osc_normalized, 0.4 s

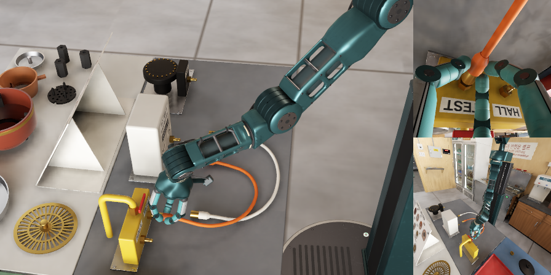R 581 245 867, 26 18 -95, 10 97 21, 15, tips 0 -25 156, 10 6 153, -10 6 154. Base. Camera 364 1191 2070, 8 -72 -69, -100 -8 -3

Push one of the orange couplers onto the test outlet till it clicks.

[0.020, -0.002, 0.001, 0.000, 0.000, 0.000, 0.99, 0.000, 0.000, 0.000, 0.000, 0.000, 0.000, 0.000, 0.000, 0.000, 0.000, 0.000, 0.000]
